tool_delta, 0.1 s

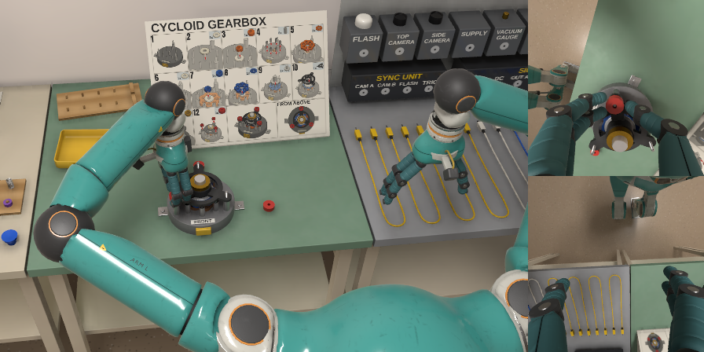R 332 875 815, 0 100 0, -99 0 -13, 126, tips 0 -75 146, 12 74 147, -12 74 147. L -147 988 898, 1 100 -4, -46 4 89, 25, tips 0 21 145, 12 -21 147, -12 -20 146. Base. Camera 1081, 3 72 69, 100 -4 0

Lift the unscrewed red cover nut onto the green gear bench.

L499500500500502558501t500500500i500501500m500500500
